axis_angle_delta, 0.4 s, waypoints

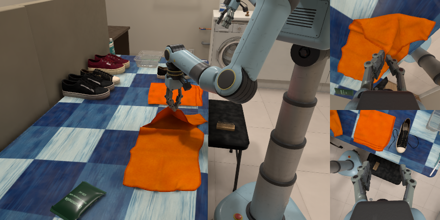R 620 -191 1118, 18 39 -90, 94 -35 3, 75. L 319 382 887, 0 -1 -100, -19 -98 1, 2. Camera -406 968 1391, 70 -52 -49, -59 -81 1

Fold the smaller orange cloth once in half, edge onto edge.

right position: 0.0 0.0 0.0; rotation: 0.06 0.99 -0.15 0.4
left position: 0.2 1.1 1.5; gripper: 0.1
